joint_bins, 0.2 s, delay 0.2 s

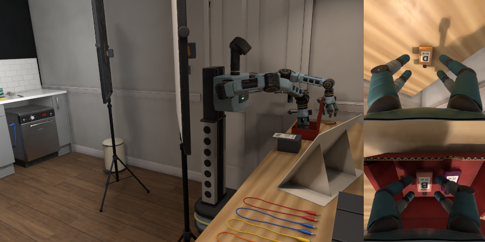R joints 103 -5 -118 72 106 -65 -18, 493 76 868, 13 0 -99, -1 100 0, 42, tips 19 -29 130, 19 29 131, -19 29 131, -19 -29 131. L joints 101 45 -117 54 -77 74 135, 605 431 899, 9 8 -99, -62 78 1, 56, tips 19 36 131, 19 -36 131, -19 -36 131, -19 35 131. Torso joints 654. Base. Camera 742 -1769 1392, -52 82 -25, 85 53 -4

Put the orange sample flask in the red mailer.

140 135 135 137 134 119 128 96 128 128 128 128 128 128 128 128 128 128 128 128 124 126 128 125 129 125 127 128 128 128 128 128 128 128 128 128 128 128 128 128 129 128 128 128
